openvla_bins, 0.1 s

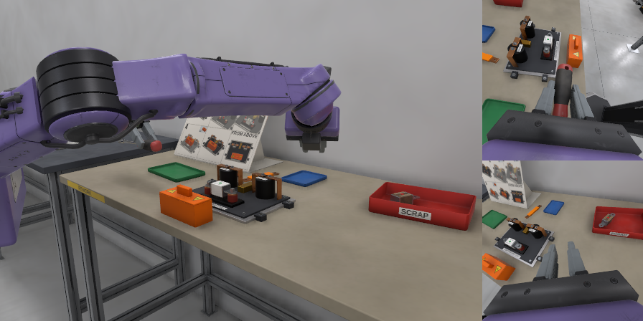R 150 -33 812, 19 35 92, 98 3 -22, 22. L -274 -54 1147, 54 75 -39, -74 19 -65, 32. Base. Camera 381, -2 -97 -25

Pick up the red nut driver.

128 128 128 128 128 128 60 129 128 128 128 128 128 60 125 128 131
